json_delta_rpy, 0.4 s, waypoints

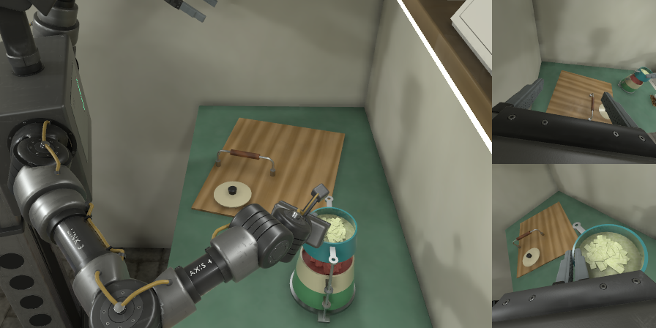R 592 -373 216, 52 65 -55, 72 -69 -13, 5. L 509 292 436, 76 -40 -51, -46 -89 1, 110. Base. Camera 280 -1035 947, 19 75 -63, 97 -26 -1

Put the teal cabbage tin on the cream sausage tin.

{"right": {"position": {"x": -0.5, "y": -0.2, "z": -27.6}, "rotation": {"roll": -0.2, "pitch": -0.1, "yaw": -0.1}, "grip": 0.00}, "left": {"position": {"x": -0.3, "y": 0.7, "z": -0.1}}, "base": {"forward": 0.1, "left": 0.0, "turn_left": 0.0}}
